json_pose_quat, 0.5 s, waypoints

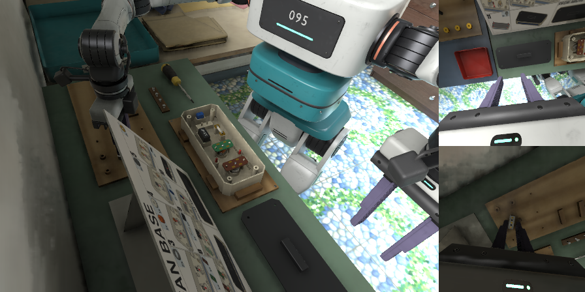R 544 -161 46, 0 0 -100, -79 -62 0, 22. L 438 360 189, 0 0 -100, -33 -94 0, 50. Base. Camera 765 289 583, -54 -40 -74, -67 74 9
{"right": {"position": [0.544, -0.161, 0.046], "rotation": [0.001, -0.899, 0.438, 0.000], "gripper": 0.022}, "left": {"position": [0.438, 0.360, 0.189], "rotation": [0.001, -0.986, 0.167, -0.001], "gripper": 0.050}, "base": [0.000, 0.000, 0.000]}

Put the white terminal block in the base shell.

{"right": {"position": [0.543, -0.160, 0.021], "rotation": [0.002, -0.899, 0.439, -0.001]}, "left": {"position": [0.438, 0.360, 0.190]}}
